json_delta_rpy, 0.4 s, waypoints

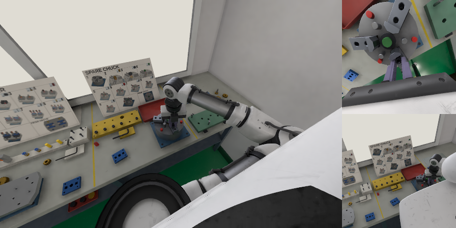R 549 -195 975, 0 0 -100, -34 -94 0, 15. Base. Head -26 49. Camera 241 -34 1451, 60 -29 -75, -44 -90 0

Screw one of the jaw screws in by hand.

{"arm": {"position": {"x": -0.1, "y": 0.2, "z": 0.0}, "rotation": {"roll": 0.0, "pitch": 0.0, "yaw": -0.2}, "grip": 0.27}, "base": {"forward": -0.1, "left": 0.1, "turn_left": 0.0}}
